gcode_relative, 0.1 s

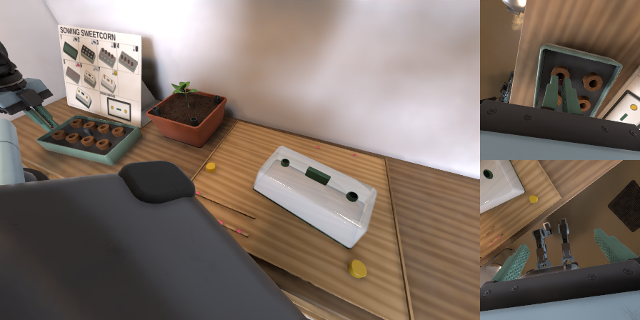R 339 -136 271, 0 0 -100, 0 -100 0, 110. L 80 785 83, 0 0 -100, 86 50 0, 8. Base. Head 46 48. Camera 194 57 408, 47 48 -74, 72 -70 0

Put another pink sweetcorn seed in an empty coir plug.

T2 G91 G1 X-0.3 Y0.5 Z-3.4 A0.0 B0.0 C0.0 S8.0
